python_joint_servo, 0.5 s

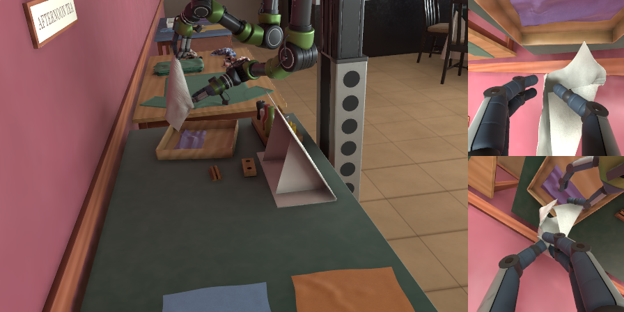R joints -29 3 122 -53 -97 -114, 504 -120 380, 32 -9 -94, -56 79 -26, 0, tips 0 -4 145, 12 2 146, -12 3 148. L joints -63 0 79 -71 -77 -11, 456 -122 195, 80 -38 -47, 43 90 0, 24, tips 0 20 144, 12 -21 146, -12 -21 146. Torso joints 840. Base. Camera 460 1632 743, -8 -90 -42, -99 12 -7
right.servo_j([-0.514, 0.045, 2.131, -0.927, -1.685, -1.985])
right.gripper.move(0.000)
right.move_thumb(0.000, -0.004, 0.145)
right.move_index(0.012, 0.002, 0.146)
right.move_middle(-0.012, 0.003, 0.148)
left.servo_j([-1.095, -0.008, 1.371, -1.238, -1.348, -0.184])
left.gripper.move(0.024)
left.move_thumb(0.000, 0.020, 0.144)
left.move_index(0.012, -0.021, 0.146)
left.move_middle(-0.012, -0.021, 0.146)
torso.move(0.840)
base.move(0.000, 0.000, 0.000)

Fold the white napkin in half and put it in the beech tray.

right.move_thumb(0.000, 0.016, 0.134)
right.move_index(0.012, -0.012, 0.139)
right.move_middle(-0.012, -0.015, 0.138)
left.servo_j([-1.034, 0.096, 1.218, -1.259, -1.276, -0.157])
left.gripper.move(0.028)
left.move_thumb(0.000, 0.023, 0.145)
left.move_index(0.012, -0.022, 0.146)
left.move_middle(-0.012, -0.022, 0.146)
